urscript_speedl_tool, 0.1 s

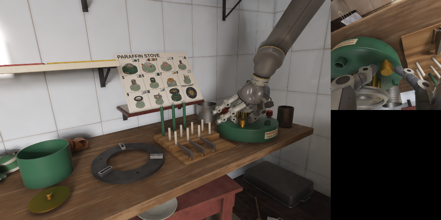R 316 256 741, -13 92 36, -99 -9 -11, 41, tips 0 -33 176, 30 125 157, 0 31 178, -30 125 157. Base. Camera 355, -2 25 97, 100 6 0

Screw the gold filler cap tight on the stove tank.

speedl(in_tool([-0.001, 0.002, -0.004, -0.03, 0.00, -0.03]), a=5)
rq_move(187)
set_thumb([0.000, 0.000, 0.000])
set_index([0.000, 0.000, 0.000])
set_middle([0.000, 0.000, 0.000])
set_ring([0.000, 0.000, 0.000])
set_base([0.000, 0.000, 0.00])
